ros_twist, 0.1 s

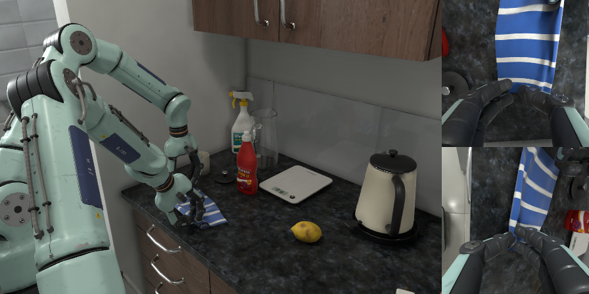R 519 215 878, 51 6 -86, 86 5 52, 0, tips 0 -11 176, 15 5 179, -15 5 178. L 612 379 896, 7 0 -100, -99 10 -7, 8, tips 0 16 177, 15 -14 178, -15 -15 178. Camera -24 -586 1545, 58 70 -42, 76 -65 -4

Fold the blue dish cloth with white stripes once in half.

right_twist: {linear: {x: -0.021, y: 0.002, z: -0.003}, angular: {x: 0.00, y: 0.00, z: 0.00}}
right_gripper: {position: 0.000}
right_thumb: {thumb_x: 0.000, thumb_y: 0.000, thumb_z: 0.000}
right_index: {index_x: 0.000, index_y: 0.000, index_z: 0.000}
right_middle: {middle_x: 0.000, middle_y: 0.000, middle_z: 0.000}
left_twist: {linear: {x: 0.079, y: -0.019, z: -0.018}, angular: {x: 0.03, y: 0.56, z: -0.12}}
left_gripper: {position: 0.008}
left_thumb: {thumb_x: 0.000, thumb_y: 0.000, thumb_z: 0.000}
left_index: {index_x: 0.000, index_y: 0.000, index_z: 0.000}
left_middle: {middle_x: 0.000, middle_y: 0.000, middle_z: 0.000}
